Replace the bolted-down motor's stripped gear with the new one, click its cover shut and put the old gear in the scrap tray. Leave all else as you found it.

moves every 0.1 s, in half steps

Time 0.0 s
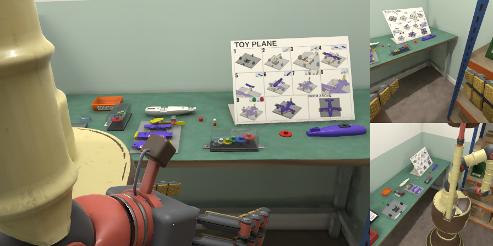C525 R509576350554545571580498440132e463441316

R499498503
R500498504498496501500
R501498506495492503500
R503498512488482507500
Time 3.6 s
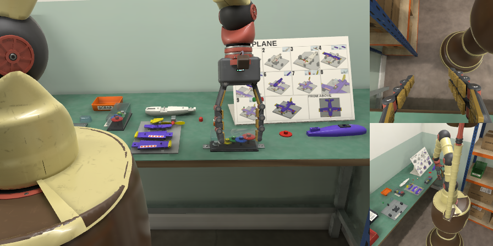C525 R529591435503594466401499490076e483439415

R497512575481430495500
R494512574479432492500
R494512574479432489500
R493512577479432485500
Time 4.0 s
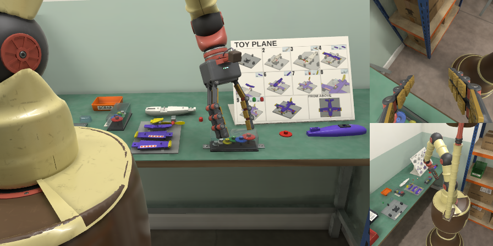C525 R528594451527587459417499444076e477445430

R490512579481432481500
R487512578481432477500
R484512578483434473500
R482512577487434471500
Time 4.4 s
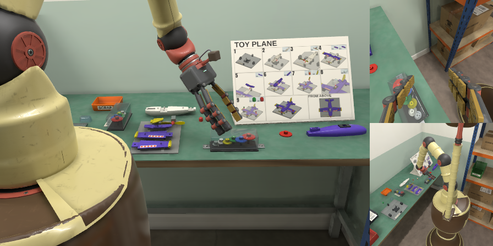C525 R526597467558575468452499412076e466452442

R480510578490436469500
R480508571494442471500
R480508559496452474500
R484506543499464479500
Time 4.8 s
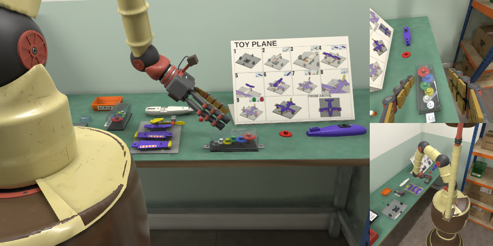C525 R522599482579560490489499401076e456460448

R488504526501476486500
R496500512502486492500
R499496503
hold
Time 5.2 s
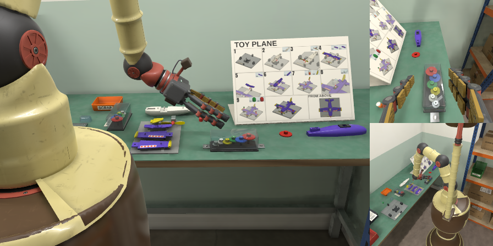C525 R521600485583556498497500400076e454463450

hold
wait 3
R499494494
hold
hold
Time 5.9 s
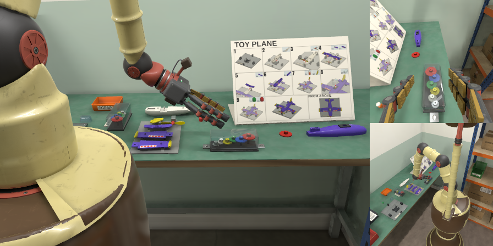C525 R521600484583556498497500400076e454462450

hold
hold
R503506498
R511518495500500500494
R523538495
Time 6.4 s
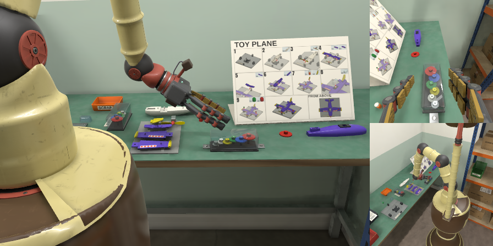C525 R522602484583556498497500400076e455464450

R531550497
R533562496500500500504
R530562496
R518548496
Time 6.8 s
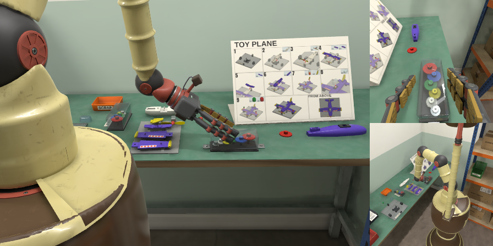C525 R529614484583556497496500400070e461475455

R510528496
R501508497
hold
hold
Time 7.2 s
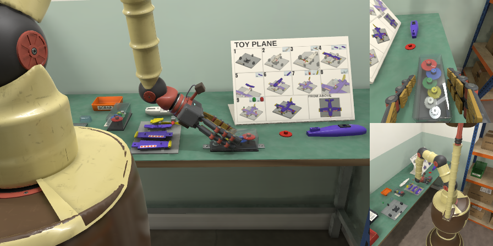C525 R530618483583556497497500400070e462479456

R499496498500498500475
hold
hold
hold
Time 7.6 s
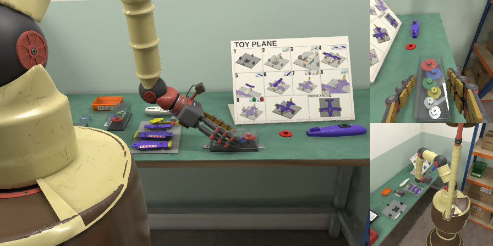C525 R530618483583556498498500400070e462479456

hold
hold
hold
hold
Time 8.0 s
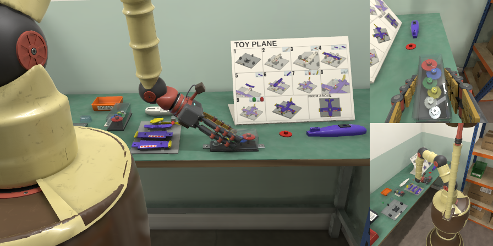C525 R530618483583556498498500400057e462479456

hold
hold
hold
hold
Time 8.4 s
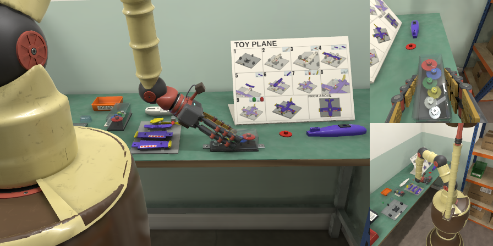C525 R530618483583556498498500400057e462479456

R499484498
R499470498
R496442498
R502424496
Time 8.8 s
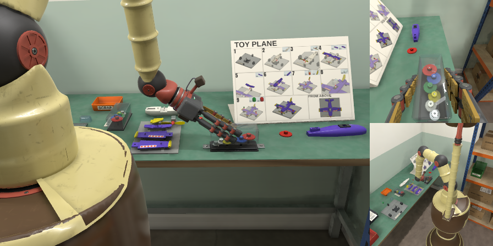C525 R530611483583556498498500400057e462474453

R529424494
R562440490
R593466487
R609486487
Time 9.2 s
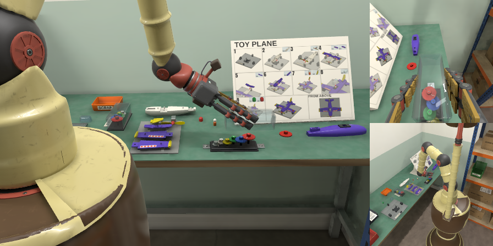C525 R544601482582556498497500400057e467465447

R614496484
R614496484
R614496484
R607504483
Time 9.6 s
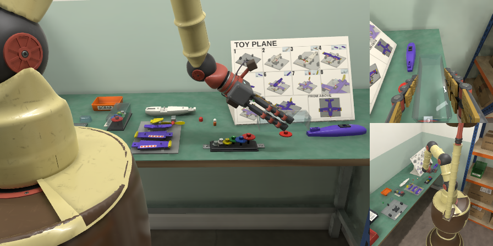C525 R568601479582556498497499400057e481468442

R581534487
R551562492e547568518
R520572495e532570525
R503560498e521560522
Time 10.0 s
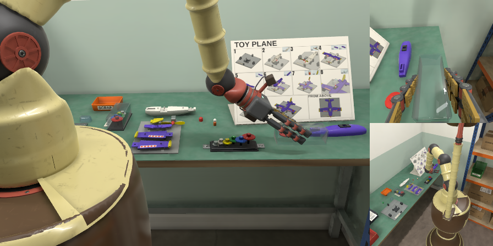C525 R578613477583556497497499400057e491478443

R494544499
R494526499502500499515
R496512498
R499502498500500500500
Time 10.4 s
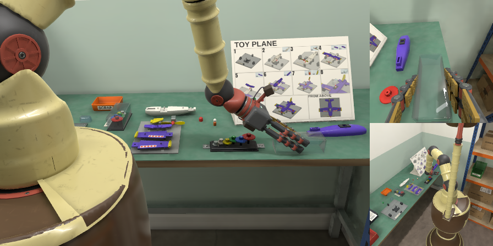C525 R578619477583556498497500400057e493485445

hold
hold
hold
hold
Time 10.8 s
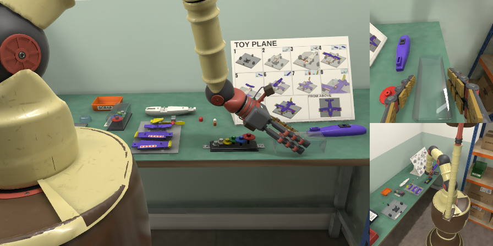C525 R578619478583556498497500400072e493485445

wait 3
R496486498
R496470498
R494446499499498503500
R492432498500496507500
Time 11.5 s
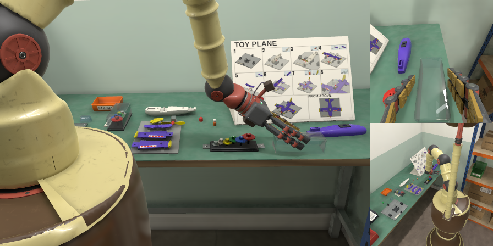C525 R577614478582557498498500400072e492480444

R480438503500492519500
R467458504499486529500
R462470507499482533500
R459478506498482534495
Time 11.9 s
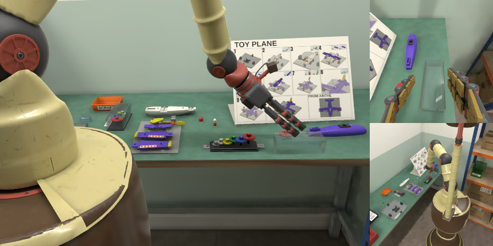C525 R572605479572569505507500400072e489465437

R458484507496482535500
R455490507493480535489
R455496507493480535500
R456500506493480535487
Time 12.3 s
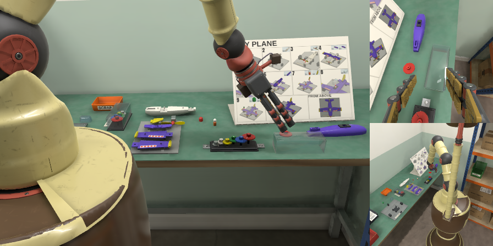C525 R563603481553584510520499402062e490455433

R460502504493482530500
R464502503494484525500
R466502502495486522494
R469502503494486520500
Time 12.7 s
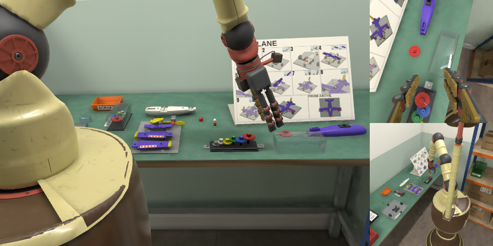C525 R556603482535593511531499405053e492450433

R469502503492486521500
R464502503493486523495
R458502505491484527500
R455500507487480529493
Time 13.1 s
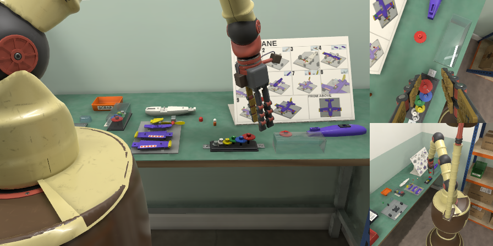C525 R550604483520598508541499409045e494450433

R456500508487480529500
R462498507490484525500
R471500502491488520500
R481498500494492513500
